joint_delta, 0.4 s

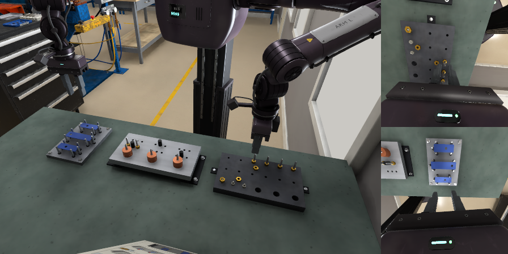R joints 119 62 -128 120 -73 6 124, 403 -282 183, 0 0 -100, 34 -94 0, 34. L joints 99 87 -127 134 -68 -19 56, 275 316 91, 0 0 -100, -97 -23 0, 16. Torso joints 832. Base. Camera 824 395 571, -69 -38 -61, -49 87 0

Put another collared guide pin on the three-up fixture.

R500500500501500500500500 L460481480469561475471500 B500500500
